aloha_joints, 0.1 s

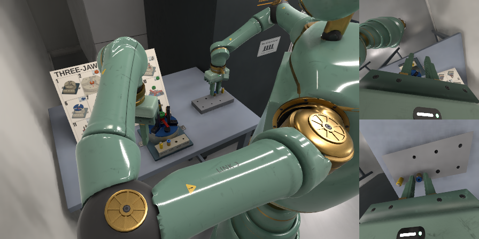R joints 101 66 -125 114 -121 73 -115, 386 -340 46, 0 0 -100, 57 82 0, 23. L joints 109 59 -90 118 144 -121 28, 400 262 277, -1 0 -100, 96 28 -1, 28. Torso joints 368. Base. Camera 136 562 685, 33 -67 -67, -90 -44 0
[1.910, 1.033, -1.564, 2.065, 2.517, -2.110, 0.482, 0.26, 1.765, 1.151, -2.184, 1.998, -2.114, 1.270, -2.007, 0.21, 0.368, 0.000, 0.000, 0.000]

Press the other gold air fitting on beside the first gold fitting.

[1.910, 1.033, -1.564, 2.065, 2.517, -2.110, 0.482, 0.26, 1.757, 1.150, -2.185, 1.997, -2.119, 1.262, -2.002, 0.21, 0.368, 0.000, 0.000, 0.000]
